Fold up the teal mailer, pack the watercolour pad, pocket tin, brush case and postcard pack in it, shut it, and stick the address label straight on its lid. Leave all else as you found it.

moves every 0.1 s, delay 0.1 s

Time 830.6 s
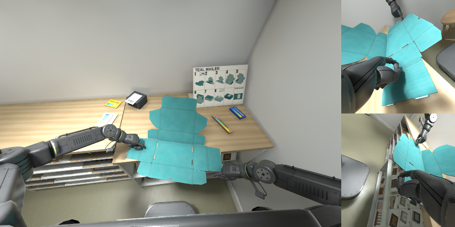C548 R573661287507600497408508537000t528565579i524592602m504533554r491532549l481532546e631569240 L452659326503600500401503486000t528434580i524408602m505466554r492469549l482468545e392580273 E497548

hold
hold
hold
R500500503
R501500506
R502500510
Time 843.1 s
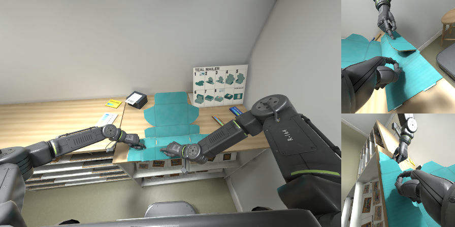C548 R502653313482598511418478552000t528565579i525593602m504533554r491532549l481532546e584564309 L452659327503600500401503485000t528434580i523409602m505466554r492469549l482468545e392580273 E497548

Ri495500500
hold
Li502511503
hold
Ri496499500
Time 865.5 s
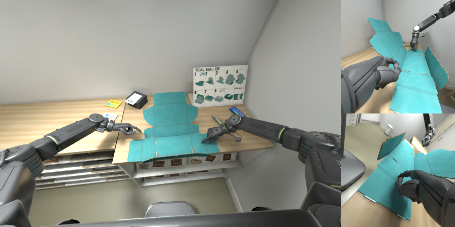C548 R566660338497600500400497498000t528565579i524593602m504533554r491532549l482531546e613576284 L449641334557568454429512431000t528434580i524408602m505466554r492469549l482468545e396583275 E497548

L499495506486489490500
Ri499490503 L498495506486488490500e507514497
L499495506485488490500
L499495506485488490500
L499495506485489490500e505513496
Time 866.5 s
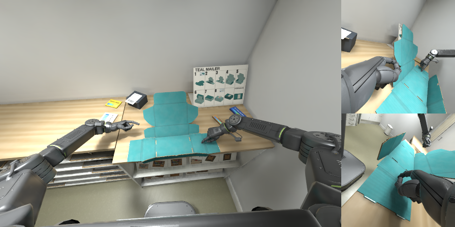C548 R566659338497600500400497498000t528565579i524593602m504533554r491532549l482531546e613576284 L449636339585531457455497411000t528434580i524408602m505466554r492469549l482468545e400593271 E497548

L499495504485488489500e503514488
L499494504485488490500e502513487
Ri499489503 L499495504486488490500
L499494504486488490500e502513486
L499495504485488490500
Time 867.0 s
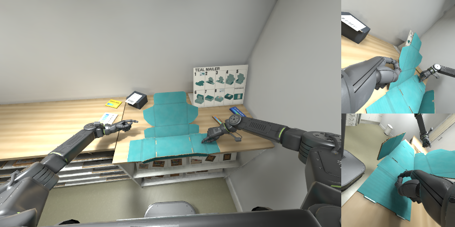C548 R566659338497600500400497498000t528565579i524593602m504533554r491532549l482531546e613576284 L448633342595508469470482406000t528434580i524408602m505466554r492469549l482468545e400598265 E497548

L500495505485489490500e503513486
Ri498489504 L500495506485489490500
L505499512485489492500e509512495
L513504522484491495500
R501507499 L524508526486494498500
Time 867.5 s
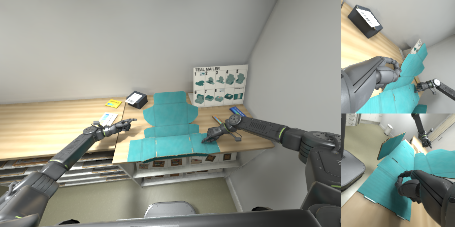C548 R566659338497600500400497498000t528565579i524593602m504533554r491532549l482531546e613576284 L449631345598492482480467408000t528434580i524408602m505466554r492469549l482468545e402602262 E497548

L535507523490496499500
Ri499490503 L539504515
L537502507
L527500502
L516500500
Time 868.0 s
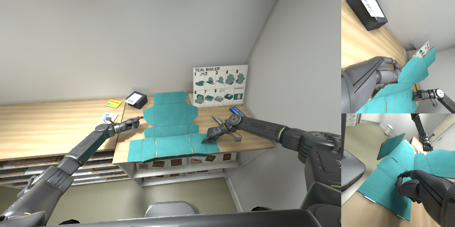C548 R565660338497600500400497498000t528565579i525593602m504533554r491532549l482531546e612576284 L462633353599489487484458411000t528434580i524408602m505466554r492469549l482468545e409605267 E497548

hold
hold
L501500500
hold
hold
Ri498490502
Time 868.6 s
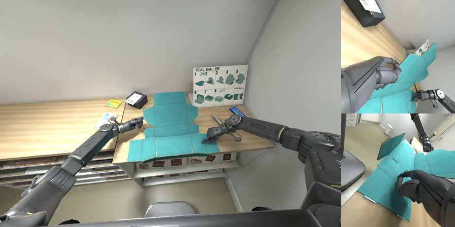C548 R565660338497600500400497498000t528565579i524593602m504533554r491532549l482531546e613576284 L465633353599489488484458411000t528434580i524408602m505466554r492469549l482468545e409605267 E497548

hold
L501500501
Ri498489503
hold
Ri498488503
hold
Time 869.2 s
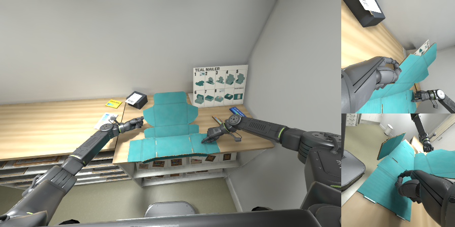C548 R565660338497600500400497498000t528565579i524592601m504533554r491532549l482531546e613576284 L465633353599489488484458411000t528434580i524408602m505466554r492469549l482468545e410605267 E497548

Ri498488504
L500499499
L501498496502501500500
L501495491504501500500
Ri498489504 L501494485509502500500
L501494480513504500500
L501494478517505500500e495505487
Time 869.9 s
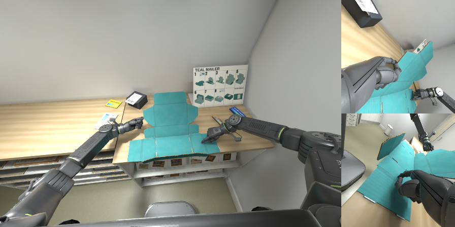C548 R565660338497600500400497498000t528565579i524593602m504533554r491532549l482531546e613576284 L465631349598490485482465408000t528434580i524408602m505466554r492469549l482468545e408606264 E497548

L501495478519506500500
L501496478520506500500
L501497478520506501500
Ri498490503 L501499478520507501500
L501501478520507502500
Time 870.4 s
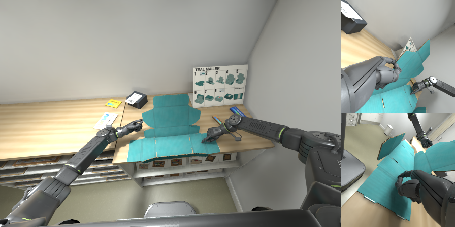C548 R565659338497600500400497498000t528565579i524593602m504533554r491532549l482531546e613576284 L465630339597498474474493404000t528434580i524407602m505466554r492469549l482468545e407608259 E497548

L501502478520507502500
L501503479519508502500
L500504481519509502500i500501500
L500504482518510503500
L499505483518511504500
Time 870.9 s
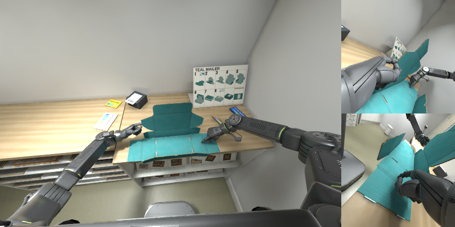C548 R565659338497600500400497498000t528565579i524593602m504533554r491532549l482531546e613576284 L465632332593508465464515408000t528434580i524407602m505466554r492469549l482468545e408610256 E497548

L498505484517511505500
L497506486516512505500
L497506487516513506500i500502501
Ri498490502 L498506488515513507500
L498506489515513507500e495491512
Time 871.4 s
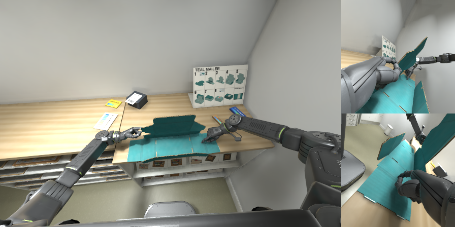C548 R565659338497600500400497498000t528565579i524593602m504533554r491532549l482531546e613576284 L464634326585524454448531420000t528434580i524407602m505466554r492469549l482468545e409609259 E497548

Ri498489502 L498505491515513508500e492487514
L497504493515513509500e490484516
Ri498488503 L497503495514512510500e490482516
L497503496514512510500i501501500e490482515
L498503496514512510500e490482515
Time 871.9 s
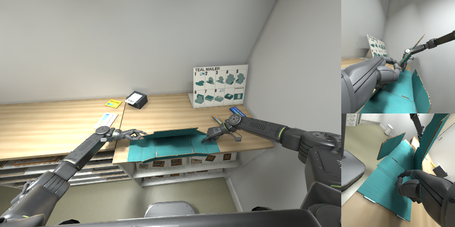C548 R565659338497600500400497498000t528565579i524593601m504533554r491532549l482531546e613576284 L463637322571546447430539440000t528434580i524408602m505466554r492469549l482468545e405604264 E497548

L498502496514512511500e490482514
Ri498489504 L499501498513512512500e490480515
L499499499511512513500e491478516
L499498500510512514500e492477517
L499496500510512515500e492476516
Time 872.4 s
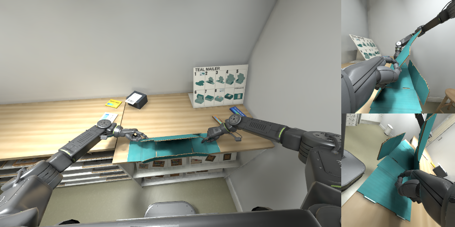C548 R565659338497600500400497498000t528565579i524593601m504533554r491532549l482531546e613576284 L462638322552566446415534459000t528434580i525408602m505466554r492469549l482468545e401595270 E497548

L500496501510512515500i499502501e493476516
Ri498488504 L500496501509511515500
L500497501508509513500
L500498501506508510500i500501501e499486510
Ri497488504 L500499500
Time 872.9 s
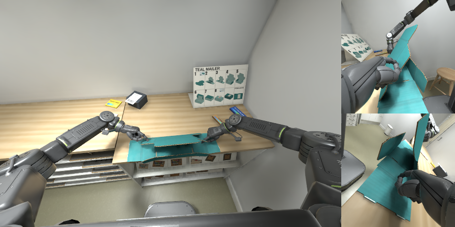C548 R565659338497600500400497498000t528565579i524593602m504533554r491532549l482531546e613576284 L461637322532579449406521474000t528434580i524408602m505466554r492469549l482468545e399588275 E497548

L500499500502503503500
Li499500500
Li500501500
Li500501500
Li500500499
L502500500501500501500
L505501501502499501500
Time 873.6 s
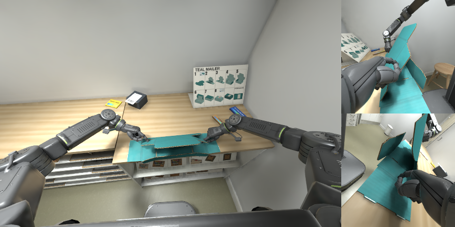C548 R565659338497600500400497498000t528565579i524593602m504533554r491532549l482531546e613576284 L461637322530581449405520476000t528434580i524408602m505466554r492469549l482468545e399586276 E497548

L509502502504499502500i500501501
Ri498489503 L514503503506498503500i500502501
L518503503508498503500
L519503504509497503500i500500501
Ri498488503 L519504505510497504500i500499500
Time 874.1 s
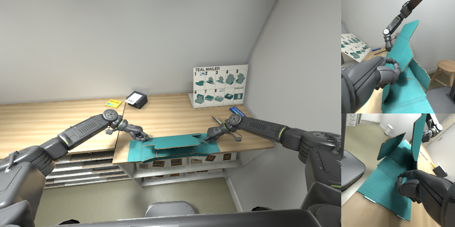C548 R566659338497600500400497498000t528565579i524593602m504533554r491532549l482531546e613576284 L465638323528585455405519475000t528434580i524409602m505466554r492469549l482468545e399586276 E497548

L519505506510497504500
L519506507510497504500i501499499
L519507508510497504500
L518507508510497504500
L518507509510497504500
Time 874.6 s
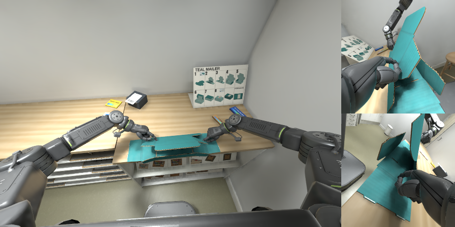C548 R565659338497600500400497498000t528565579i524592602m504533554r491532549l482531546e613576284 L473641327525591468405517474000t528434580i525407602m505466554r492469549l482468545e401587277 E497548

L518507509511497504500e505499506
L517508509511497504500i500501501
L516509509512497504500
L515510509513497505500i499501501
L515510510513497505500i499500500
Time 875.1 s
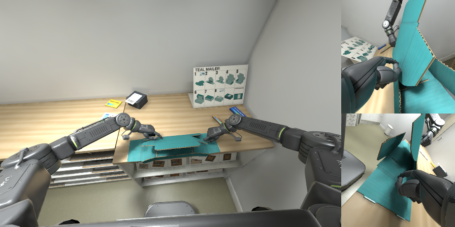C548 R565659338497600500400497498000t528565579i524593602m504533554r491532549l482531546e613576284 L479644331521596483405515472000t528434580i525407602m505466554r492469549l482468545e403588279 E497548

L515510510513496505500
L514510509512496505500i501500499
L513511507512497505500
L510510503509498503500i501501500
Ri498487504 L507510498506499502500i500502501
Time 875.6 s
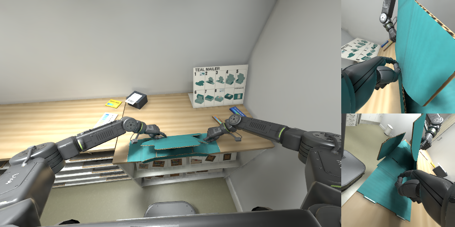C548 R565659338497600500400497498000t528565579i524593602m504533554r491532549l482531546e613576284 L484648335514599501406514470000t528434579i524407601m505466554r492469549l482468545e405589280 E497548

L504508496
L502505496t499501500
hold
hold
Li502502500
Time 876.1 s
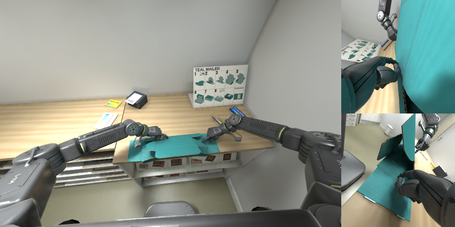C548 R565659338497600500400497498000t528565579i524592602m504533554r491532549l482531546e613576284 L486650335513599505406514470000t527435579i523407602m505466554r492469549l482468545e405590280 E497548

Lt501500500
hold
L500502499i502503501
L500503499i502502501
L501504498
L501505497
L501507497i502503502
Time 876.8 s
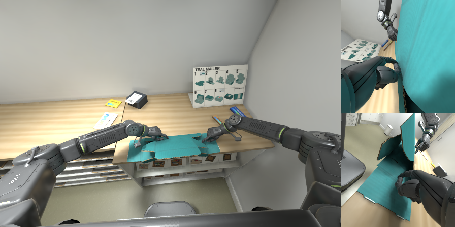C548 R565659338497600500400497498000t528565579i524592602m504533554r491532549l482531546e613576284 L486651335514599505406515469000t528435579i524407601m505466554r492469549l482468545e405590280 E497548

L501508496
L501509496t500500501
L501508496i503503501
L501509496i503503501
L501510497
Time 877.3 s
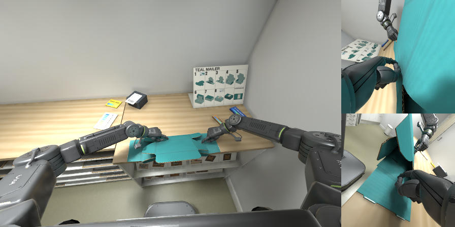C548 R566659338497600500400497498000t528565579i524592602m504533554r491532549l482531546e613576285 L486652334515599505406516469000t528434579i523405601m505466554r492469549l482468545e405591279 E497548

L501510497i504504501
L501510497
Ri498488503 Lt500502502i504506502
Lt500503503i504508503
Li504509503
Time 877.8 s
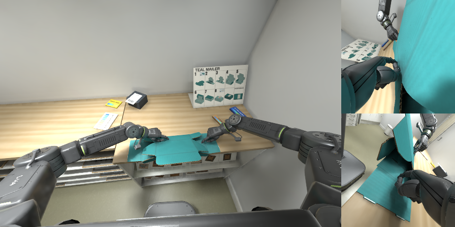C548 R566659338497600500400497498000t528565579i524592602m504533554r491532549l482531546e613576285 L486653334515599505406516469000t527432577i523403600m505466554r492469549l482468545e405591279 E497548

Lt500504504i504510503
Li504511503
hold
Lt500503503
Ri498488503 Li503512504
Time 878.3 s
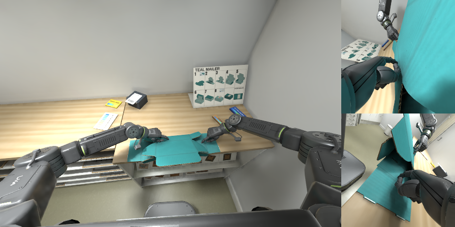C548 R565659338497600500400497498000t528565579i524592602m504533554r491532549l482531546e613576285 L486653334516599505406516469000t527434579i524404600m505466554r492469549l482468545e405591279 E497548

Li503513504
hold
Li504511504
Li504512504
hold
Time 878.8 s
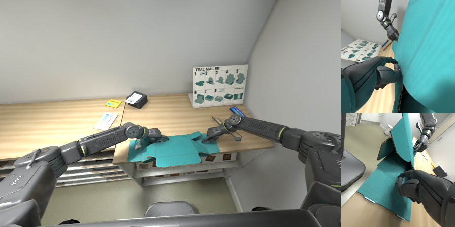C548 R565659338497600500400497498000t528565579i524592602m504533554r491532549l482531546e613576285 L486653334516599505406516469000t527435580i525405601m505466554r492469549l482468545e405591279 E497548

Li503514504
Lt500501501i503514505
Lt500501500i502515505
Li502515505
Lt500500499i502516504
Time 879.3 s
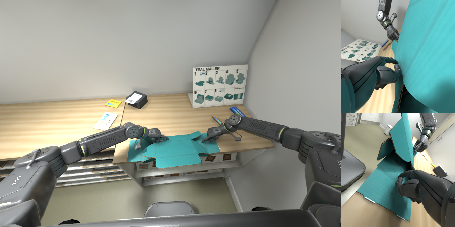C548 R565659338497600500400497498000t528565579i524592602m504533554r491532549l482531546e613576285 L486653334516599505406516469000t527436581i525405601m505466554r492469549l482468545e405591279 E497548

Lt500499499
Lt500498499i502516504
Li502516504
Li502517505
hold
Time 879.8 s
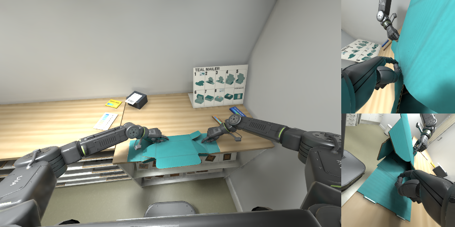C548 R565659338497600500400497498000t528565579i524593602m504533554r491532549l482531546e613576285 L486653334516599505406517469000t527435579i525406601m505466554r492469549l482468545e405591279 E497548

hold
hold
Ri498487504 Li502516504
hold
Li501516504
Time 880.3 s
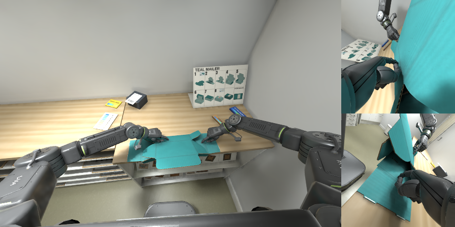C548 R565659338497600500400497498000t528565579i524593602m504533554r491532549l482531546e613576285 L486653334516599505406516469000t527434579i525406602m505466554r492469549l482468545e405591279 E497548

Li501517504
hold
Li501517504
L499508497i501518504
hold
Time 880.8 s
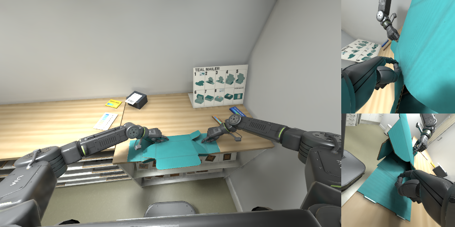C548 R565659338497600500400497498000t528565579i524593602m504533554r491532549l482531546e612576284 L486654334516599505406516469000t527434579i525407602m505466554r492469549l482468545e405591279 E497548

L498509496
L499510496i500518504
L499511496i500519504
L499511496
Li501520504
